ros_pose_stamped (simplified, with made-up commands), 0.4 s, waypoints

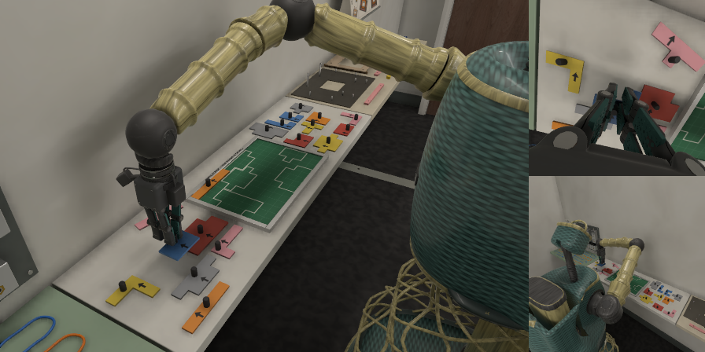R 660 321 77, 1 0 -100, -12 -99 0, 12. Camera 241 836 657, 30 -76 -57, -93 -37 1
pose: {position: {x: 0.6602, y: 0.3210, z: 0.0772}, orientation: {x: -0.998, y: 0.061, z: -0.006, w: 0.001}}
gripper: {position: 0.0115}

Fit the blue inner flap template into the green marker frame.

pose: {position: {x: 0.6038, y: 0.1846, z: 0.0872}, orientation: {x: -0.998, y: 0.061, z: -0.001, w: -0.001}}
gripper: {position: 0.0067}
